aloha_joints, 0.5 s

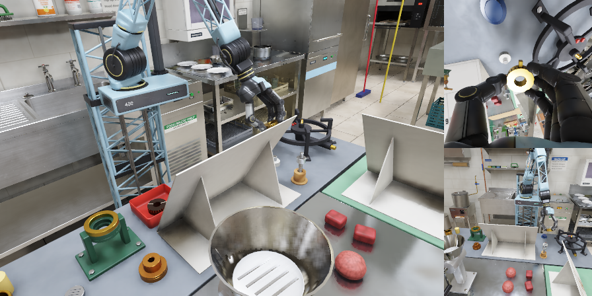R joints -28 25 -1 125 29 4 -89, 636 296 155, 40 23 -89, 0 97 25, 51, tips 0 -34 175, 30 25 176, 0 41 179, -30 26 176. Torso joints 580. Camera 1333 -410 587, -72 50 -48, 59 80 -5
[-0.483, 0.431, -0.021, 2.175, 0.503, 0.066, -1.550, 0.34, 0.000, -0.034, 0.175, 0.030, 0.025, 0.176, 0.000, 0.041, 0.179, -0.030, 0.026, 0.176, 0.580]

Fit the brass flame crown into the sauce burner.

[-0.715, 0.504, -0.182, 1.975, 0.282, 0.360, -1.267, 0.24, 0.000, -0.010, 0.168, 0.030, 0.018, 0.174, 0.000, 0.013, 0.172, -0.030, 0.020, 0.174, 0.580]
